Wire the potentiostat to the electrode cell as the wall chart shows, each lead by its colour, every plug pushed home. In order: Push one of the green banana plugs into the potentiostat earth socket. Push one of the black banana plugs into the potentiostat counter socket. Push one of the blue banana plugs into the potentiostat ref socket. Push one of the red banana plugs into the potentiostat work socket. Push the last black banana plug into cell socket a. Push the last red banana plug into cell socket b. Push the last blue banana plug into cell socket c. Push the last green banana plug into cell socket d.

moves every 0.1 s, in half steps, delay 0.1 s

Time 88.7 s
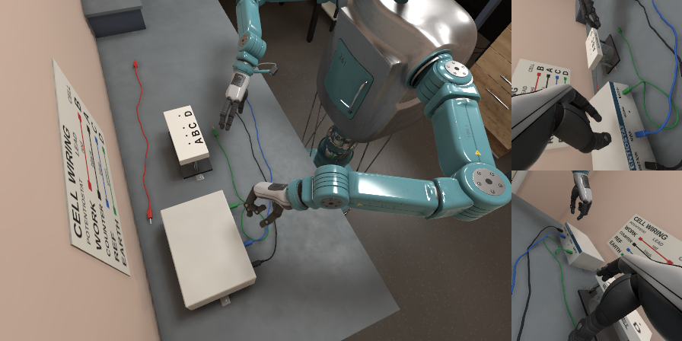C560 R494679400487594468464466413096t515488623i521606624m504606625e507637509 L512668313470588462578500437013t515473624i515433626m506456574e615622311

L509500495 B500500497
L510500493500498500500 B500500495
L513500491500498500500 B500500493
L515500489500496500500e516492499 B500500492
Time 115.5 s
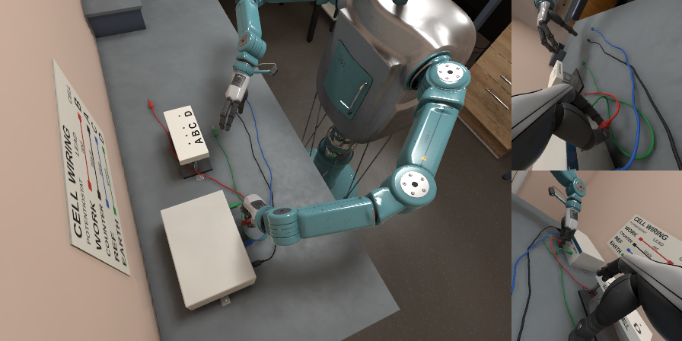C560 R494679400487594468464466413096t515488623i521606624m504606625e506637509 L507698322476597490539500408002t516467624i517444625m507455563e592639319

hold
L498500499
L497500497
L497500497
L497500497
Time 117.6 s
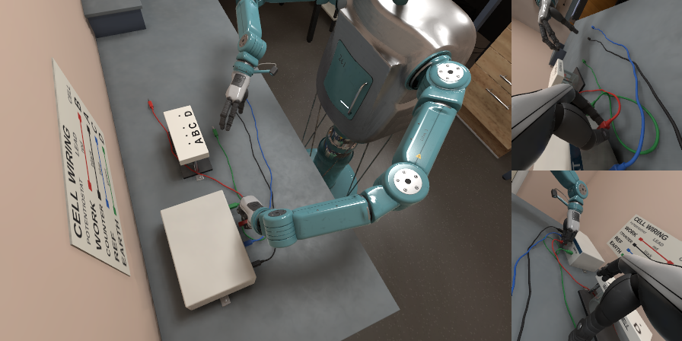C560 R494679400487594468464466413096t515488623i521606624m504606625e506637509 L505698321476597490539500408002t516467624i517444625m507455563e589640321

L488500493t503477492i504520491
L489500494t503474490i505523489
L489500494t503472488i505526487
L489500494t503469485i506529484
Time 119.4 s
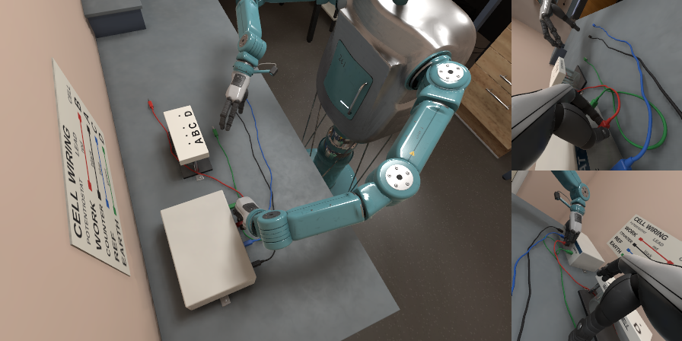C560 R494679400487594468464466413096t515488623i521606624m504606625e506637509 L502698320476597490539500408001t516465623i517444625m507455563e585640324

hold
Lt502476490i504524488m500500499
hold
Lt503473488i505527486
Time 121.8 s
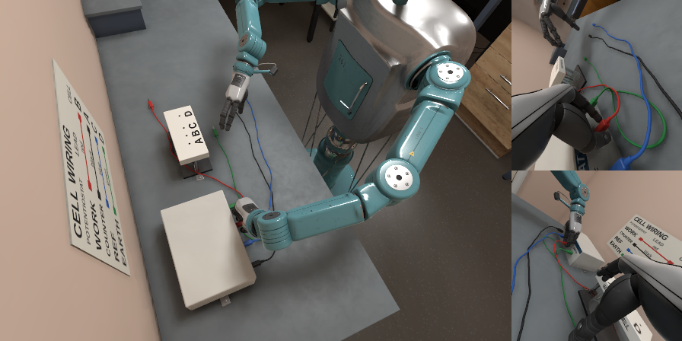C560 R494679400487594468464466413096t515488623i521606624m504606625e506637509 L502698320476597490539500408012t516472624i516435625m507455567e585640324

Lm500502505
Lm499500505
Lm499500502
Lm500499502
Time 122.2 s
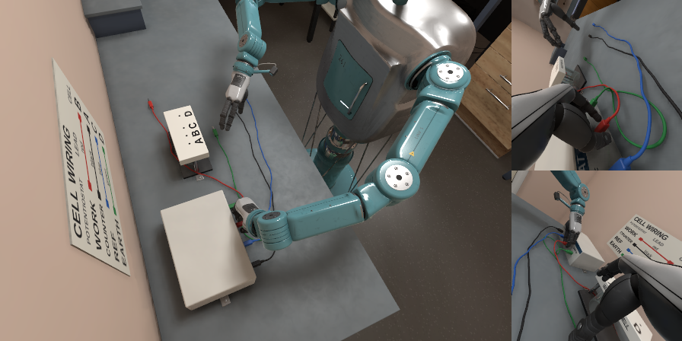C560 R494679400487594468464466413096t515488623i521606624m504606625e506637509 L502698320476597490539500408012t515473625i515434625m507457572e585640324

L500496500
L503482503
L507466504500498500500
L512448507500492500500e532470477
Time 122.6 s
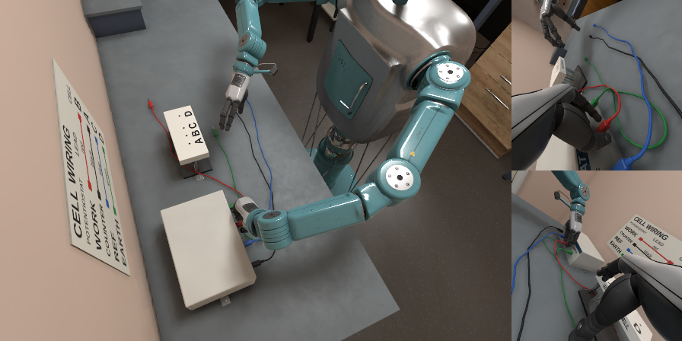C560 R494679400487594468464466413096t515488623i521606624m504606625e506637509 L502697320476597490539500408013t515473625i515434625m507456574e586639323

L514438509500484500500
L515434507502478501500
L515442504503474500500
L510452500510476500500
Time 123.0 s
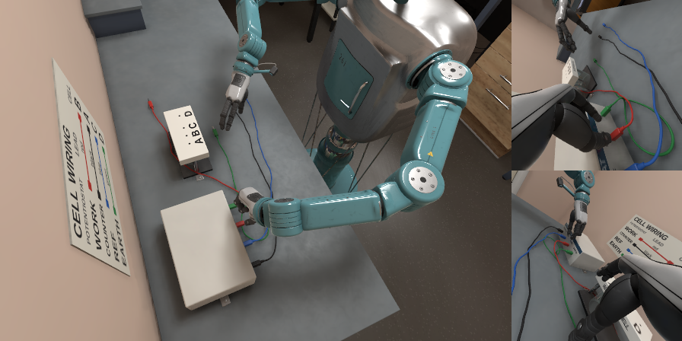C560 R494679400487594468464466413096t515488623i521606624m504606625e507637509 L505685321477596487549500413013t515473625i515434625m507456574e594633318

L507462498519480502500
L505470494523482503500
L505474494523482503500
L505478491522482502500
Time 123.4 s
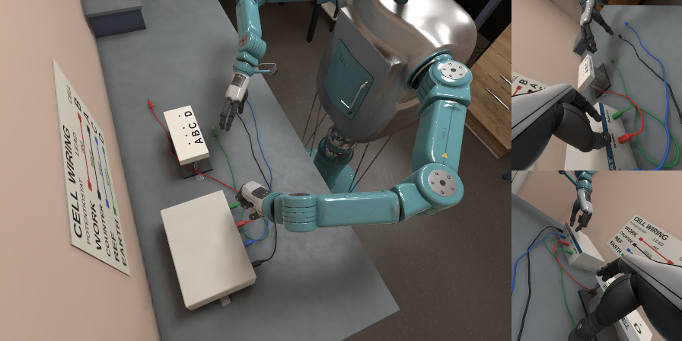C560 R494679400487594468464466413096t515488623i521606624m504606625e507637509 L506677321478597493561508421013t515473625i515434625m507456574e599631315

L505480488522482502500
L504482485522480505500
L504484485522480505500e521498494
L504488483520482504500
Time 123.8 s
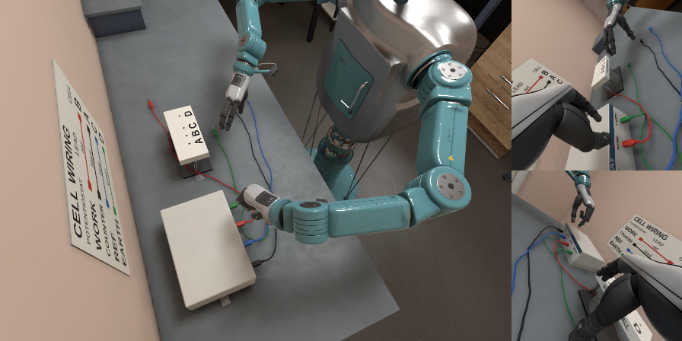C560 R494679400487594468464466413096t515488623i521606624m504606625e507637509 L507672319475597507571523434013t515473625i515434625m507456574e603631314

L501492483519484502500
L501498486516488503500
L501498486512490502500
hold
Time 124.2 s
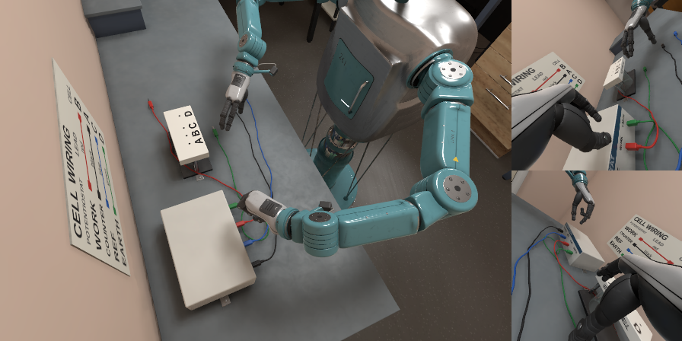C560 R494679400487594468464466413096t515488623i521606624m504606625e507637509 L508670316472594517578533446013t515473625i515434625m507456574e606632313

hold
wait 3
Rm500499500
Ri498500500m500485500
Ri496500500m500453485
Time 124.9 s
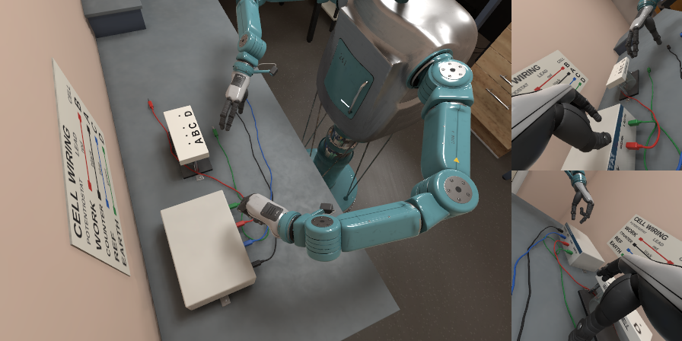C560 R494679400487594468464466413096t515488623i521606624m504606625e507637509 L508670315471594518579534449013t515473625i515434625m507456574e607632313

Ri495500500m501445465
Rm502459453
Ri498500500m502483465
Rm501495483
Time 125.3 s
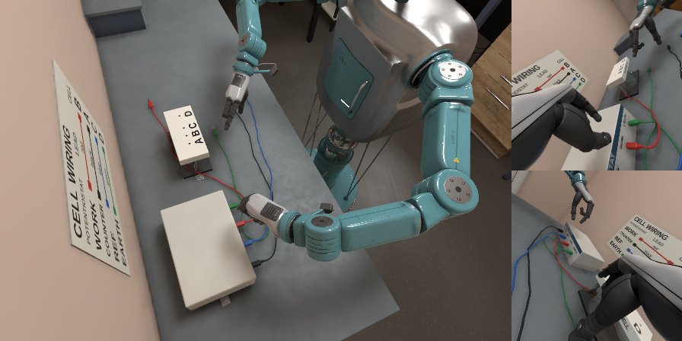C560 R494679400487594468464466413073t515488623i516605624m505548592e507637509 L508670315471594518579534449013t515473625i515434625m507456574e607632313

hold
Rm500499498
R501500506502502501500t500505501i500495501m500500499
R500500513506506502500t500511501i500489501
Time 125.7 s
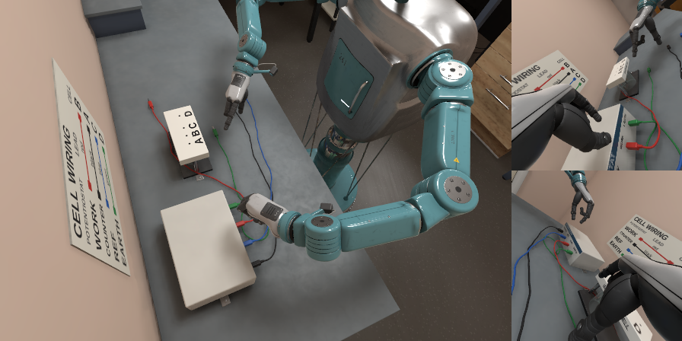C560 R494679400487594468464466413071t515488623i516605624m506543575e507637509 L508670315471594518579534449013t515473625i515434625m507456574e607632313

R499500523509512502500t500512501i500488501
R499502530513516503500t500513500i500487500
R498504537515518504500t500512500i500487500
R498502540517520504500t500512500i500487500
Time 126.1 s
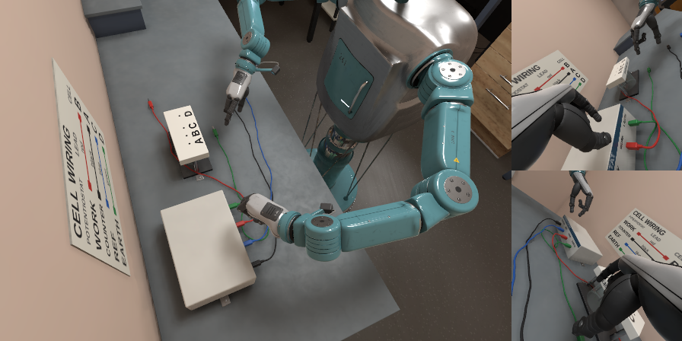C560 R494680404483595475458470414051t515501624i516591625m506544574e507636510 L508670315471594518579534449013t515473625i515434625m507456574e607632313

R500502541517520504500t500513500i500487500
R501504540517520504500t500512500i500488500
R499506538517520504500t500510500i500488500
R499506536519522505500t500509500i500496500
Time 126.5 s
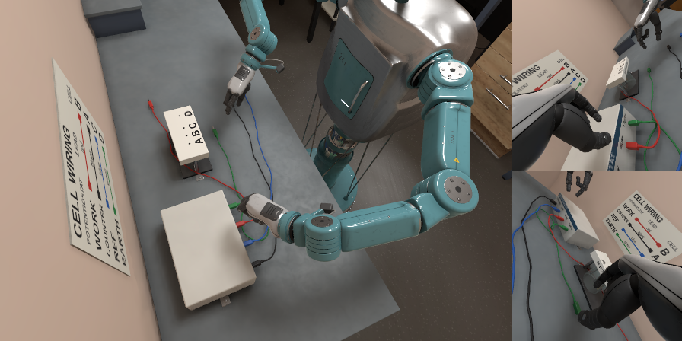C560 R493680413477597490447479418027t515516624i516575625m506544574e507635511 L508670315471594518579534449013t515473625i515434625m507456574e607632313

R499508536519522505500t500508500i500496500
R499510536517520504500t500502499i500495499
R500510534517520504500t501512497i502483496m500500497
R499512533517522504500t500499500i499500500m500501500
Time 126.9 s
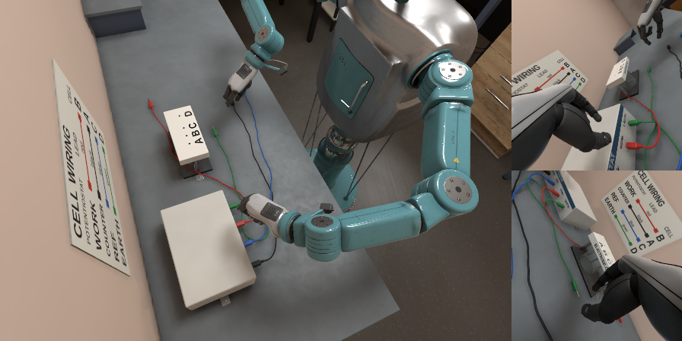C560 R493682422474596506435487425015t515526624i516568625m506544574e506633510 L508670315471594518579534449013t515473625i515434625m507456574e607632313

R499512530517522504500t500509498i500494498m500500499
R497512529519520505500t499497501i498507502m500500502
R497512529519520505500t500503500i500498500m500499500
R497516529517520504500t499496502i499506502m500500501
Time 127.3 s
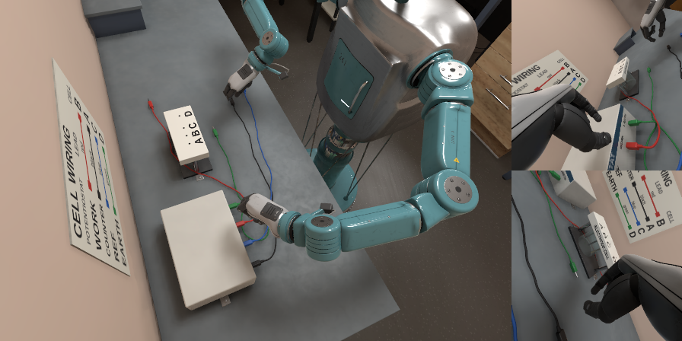C560 R493684429473594522425493435005t515532623i516561624m506544573e506633506 L508670315471594518579534449013t515473625i515434625m507456574e607632313

R498516527517522504500t500497501e496498473
R500518528517522504500e494488469
R498520527516520503500e494482472
R496522527512520502500e498482477
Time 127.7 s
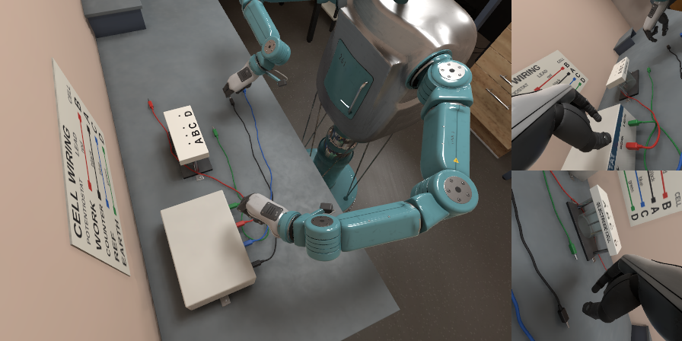C560 R492688436475589537416498446012t515528624i515566626m506544574e505632501 L508670315471594518579534449013t515473625i515434625m507456574e607633313

R492528525507520501500e500486484
R491534521504518501500e500490487
R492534516502514501500
R493530512500512500500
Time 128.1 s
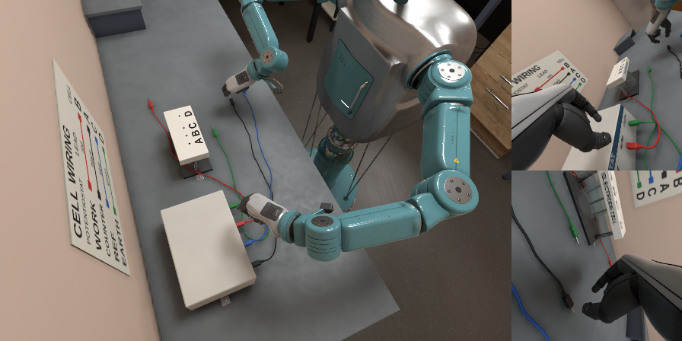C560 R491693441480586546409500459013t515527624i515566626m506544574e505629497 L508669315471594518579534449013t515473625i515434625m507456574e607632313

R495520509500508500500e500506497
R497510503
R500502500
hold
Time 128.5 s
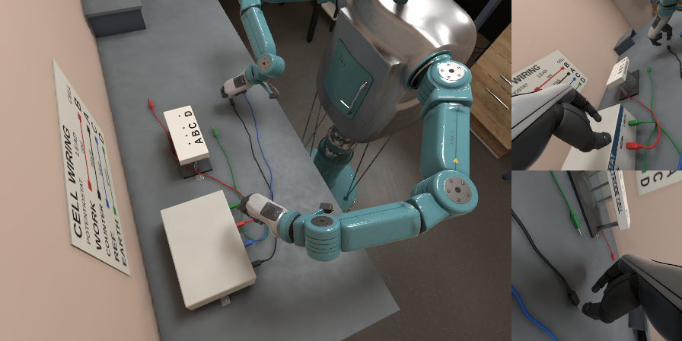C560 R490698443482586547407500464013t515527624i515566626m506544574e505631496 L508670315471594518579534449013t515473625i515434625m507456574e607633313

hold
R500510500
R500522500
R500528500
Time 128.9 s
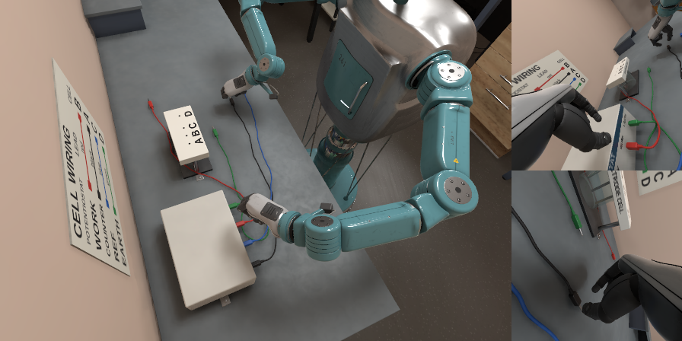C560 R490699443482586547407500464013t515527624i515566626m506544574e505631496 L508669315471594518579534449013t515473625i515434625m507456574e607633313

R499528502
R500522500
R500518500
R500514500
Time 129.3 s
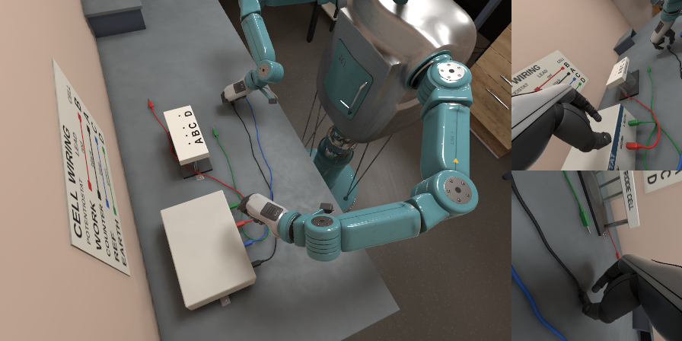C560 R490704443482586547407500464013t515527624i515566626m506544574e505634495 L508670315471594518579534449013t515473625i515434625m507456574e607633313

R500512500
hold
R500504500
hold
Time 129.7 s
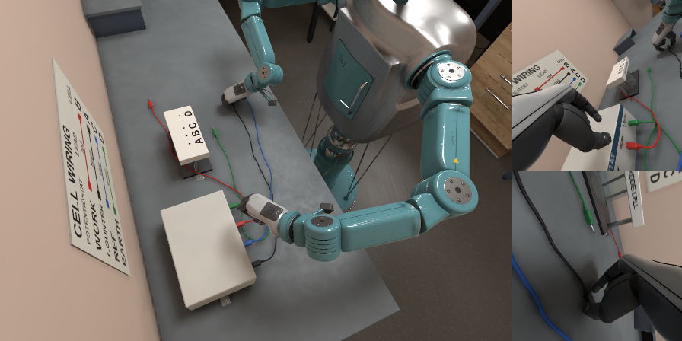C560 R490706443482586547407500464013t515527624i515566626m506544574e505635495 L508670315471594518579534449013t515473625i515434625m507456574e607633313

hold
Rt500504500i500496500
Rt500506500i500494500
Ri501493500
Rt500505500i501493500
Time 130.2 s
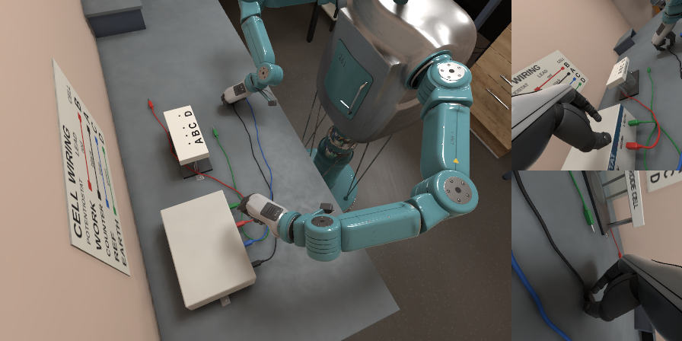C560 R490706443482586547407500464007t515531624i515563626m506544574e505635495 L508670315471594518579534449013t515473625i515434625m507456574e607633313

Rt500505500i501493500
Ri501492499
Rt501506498i502491497
R502500501498500499500t502519493i504479491m500500497
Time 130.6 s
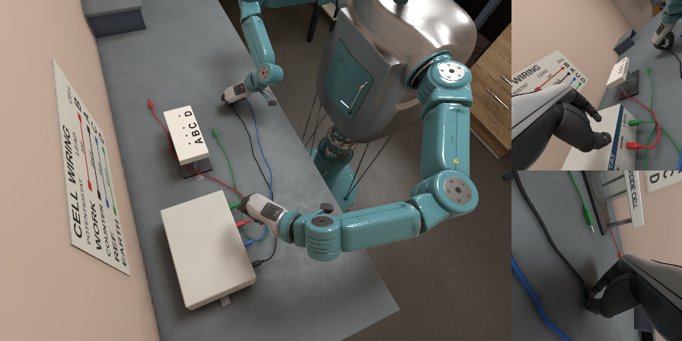C560 R490706443482586547407500464002t515534625i516558627m506544574e505635495 L508670315471594518579534449013t515473625i515434625m507456574e607633313

R502488501t504531486i506469484
R500474500496502499500t504533483i506467481m500500497
R497462500496502499500t503527488i504473486m500500497
R499458502494500498500t503519493i503480491m500500497
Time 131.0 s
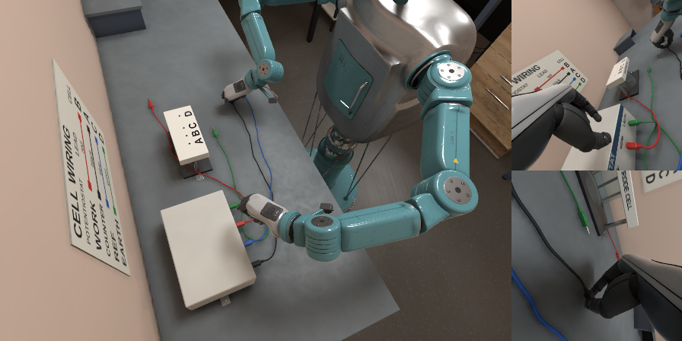C560 R490703443483587545406500465000t515536624i517557626m506544571e505634496 L508670315471594518579534449013t515473625i515434625m507456574e607633313

R499456502490500497500t503514495i502484494m500500497
R498456499484502494500t503515495m500500497
R495456491479502493500m500500497
R494458482475502492500
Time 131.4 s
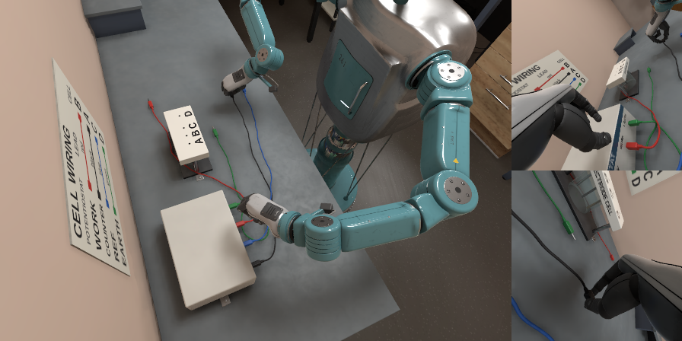C560 R490694443486592537406499465001t515535624i516557626m506544567e505629501 L508669315471594518579534449013t515473625i515434625m507456574e607633313

R492460472472502493500m500500497
R490462465472502493500
R486464457474502491500
R485468452474502491500i503484494m500501498
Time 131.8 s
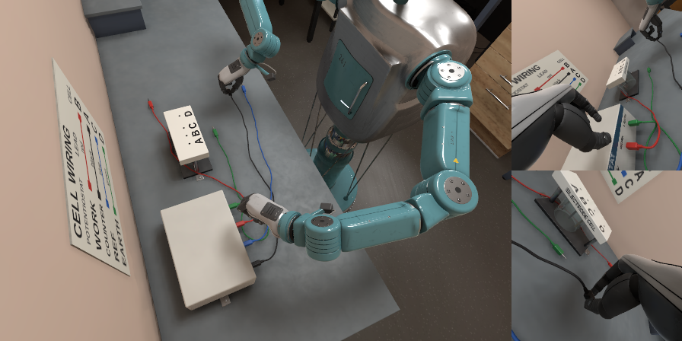C560 R488686436491598519406498467001t515535624i516557626m506544564e505626506 L508670315471594518579534449013t515473625i515434625m507456574e607633313

R485470449472502493500
R486474447472502493500
R485474446472502493500
R485476446471502491500t503517494i503482493
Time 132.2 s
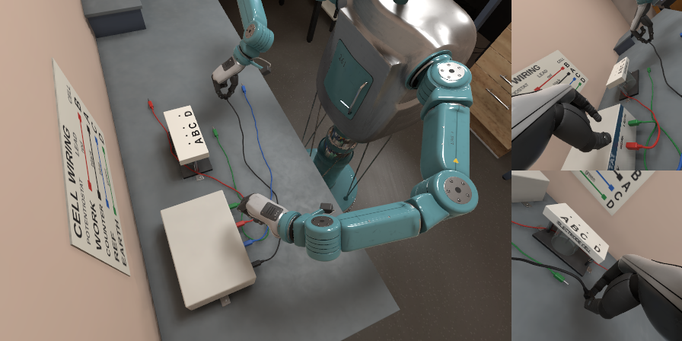C560 R485680424497600500405497469001t515535624i516557626m506545563e505626506 L508670315471594518579534449013t515473625i515434625m507456574e607633313

R484476450471502491500t502516494i502484493
R482478456472502493500t503517494i502482493
R482478459472502493500t503516494i502484493
R481478461472502493500t503517494i503483493
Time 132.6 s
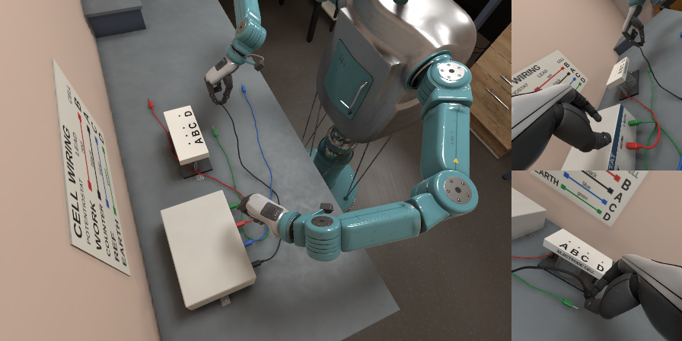C560 R482675413503598480404497471001t515535624i516557626m506545563e505627504 L508670315471594518579534449013t515473625i515434625m507456574e607633313

R481476461472502493500t502516495i502484494
R479478459472502493500t502517494i502483493
R479478459472502493500t502516495i503484494
R476480460472502493500t502517494i503483493
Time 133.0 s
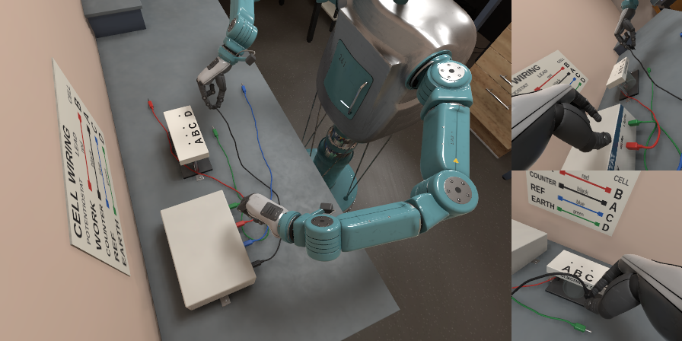C560 R478670404508592461404497473001t515535624i516557626m506545563e505629503 L508670315471594518579534449013t515473625i515434625m507456574e607633313

R475482461472502493500t503516495i503484494
R475484461472502493500t503517494i503483493
R475486461472502493500t503516495i503484494
R475488461472502493500
